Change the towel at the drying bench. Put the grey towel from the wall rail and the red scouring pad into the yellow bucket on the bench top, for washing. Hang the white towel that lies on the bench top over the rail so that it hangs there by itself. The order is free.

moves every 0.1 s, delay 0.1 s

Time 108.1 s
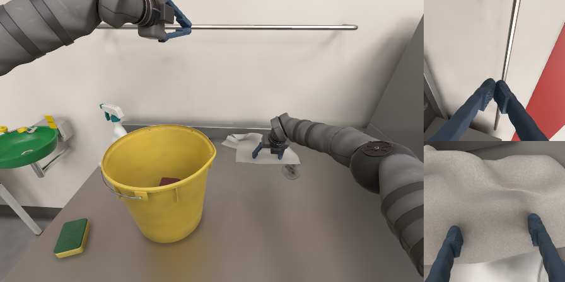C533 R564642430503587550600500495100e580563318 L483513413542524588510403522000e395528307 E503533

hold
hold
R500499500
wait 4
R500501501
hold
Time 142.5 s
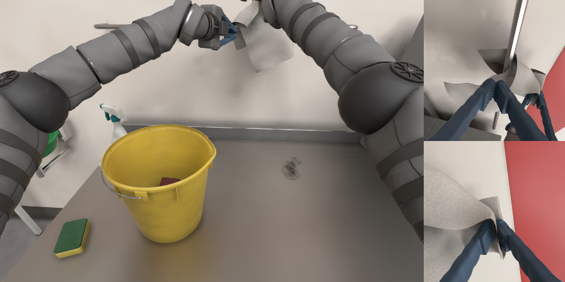C533 R547493456506490599500401490002e560529315 L517520434549516586508401514000e429534322 E503533

L462537535499498500500
L464535539500497500500
L468531539500497500500
L475524532
L482517524500498500500
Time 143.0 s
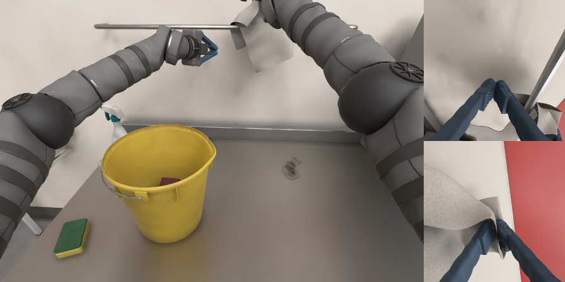C533 R547493456506490599500401490002e560529315 L502534449546517587508402515000e427543324 E503533

L490509513
hold
hold
hold
hold
E496491
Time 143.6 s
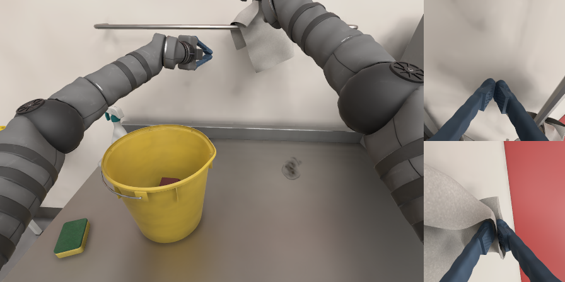C533 R547493456506490599500401490002e560529315 L498538454545517588508401515000e430546325 E503533

L500500500 E486468
E474438
E464416
E463414
E472436
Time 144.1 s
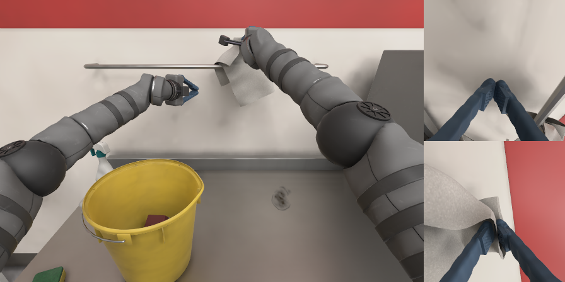C525 R533495459501490599500401490002e553531319 L484540454540517590507401516000e423548322 E499522

hold
hold
hold
hold
hold
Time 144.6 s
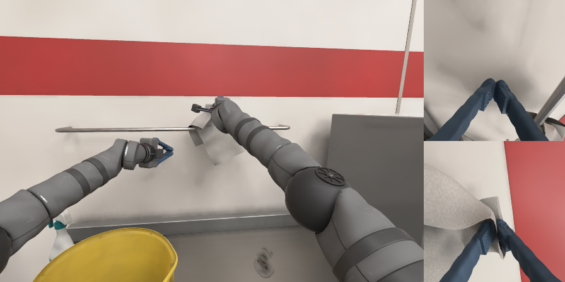C510 R509502461489490599501401490002e546538324 L461546451529517594505401516000e416555313 E493509

hold
R501495499501500500500
R502488496
R504478493503500500500
R506469489504500500500
R508462487505500501500e512483495
R508458486506500501500e511481494
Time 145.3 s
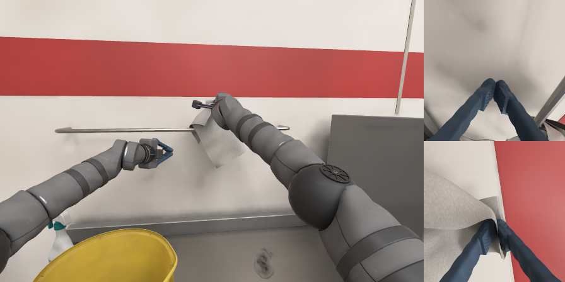C510 R510496459489487599501401487002e547536324 L461546451529517594505401516000e416555312 E493509

R509456485506500501500
R510455484506500500500
R511454482505500500500
R511454479505500500500
R510453476
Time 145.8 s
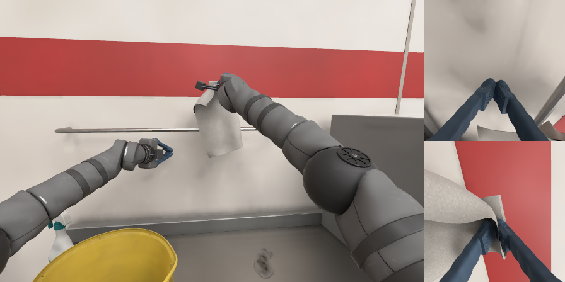C510 R514478453490480597502402480002e552528321 L461546451529517594505401516000e416555312 E493509

R510453474503500501500
R509454471
R509456469
R510460466500500500500
R510464464498499499500
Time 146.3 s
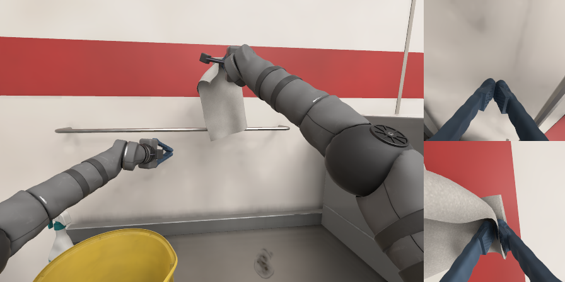C510 R518459442490476597503403476002e557519316 L461546451529517594505401516000e416555312 E493509

R510469462497500499500
R509472461496499499500
R508475460495500500500
R508477459495500500500
R507479459494500499500
